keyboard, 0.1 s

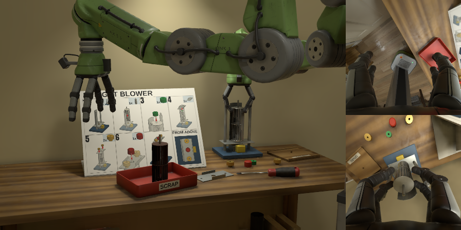R 248 262 1600, 0 100 0, -99 0 12, 35, tips 19 -26 147, 18 26 147, -18 29 147, -18 -30 147. L -201 185 1074, 0 100 0, 30 0 96, 126, tips 18 74 147, 18 -74 147, -18 -74 147, -18 74 147. Base. Camera 1298, 0 18 98, 100 0 0

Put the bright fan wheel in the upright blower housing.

R> x11 thumb 0 3 -1 index 0 -5 -1
